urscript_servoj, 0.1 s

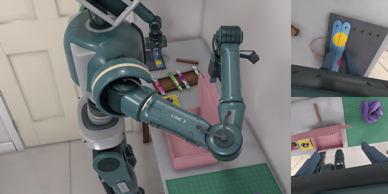R joints 83 51 -58 121 -79 115 -108, 361 -207 386, 0 0 -100, 0 -100 0, 110. L joints 76 79 -123 93 83 -44 -76, 325 487 24, 0 0 -100, -100 6 0, 27. Torso joints 502. Base. Camera -36 -935 1141, 15 71 -69, 97 -23 -3
servoj([1.4538, 0.8817, -1.0083, 2.1185, -1.3790, 2.0103, -1.8827]) # right
rq_move(0) # right
servoj([1.3343, 1.3760, -2.1444, 1.6175, 1.4573, -0.7703, -1.3297]) # left
rq_move(192) # left
set_torso([0.502])
set_base([0.000, 0.000, 0.0000])

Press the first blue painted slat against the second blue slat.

servoj([1.3480, 1.3947, -2.1345, 1.6376, 1.4500, -0.7941, -1.3291]) # left
rq_move(180) # left
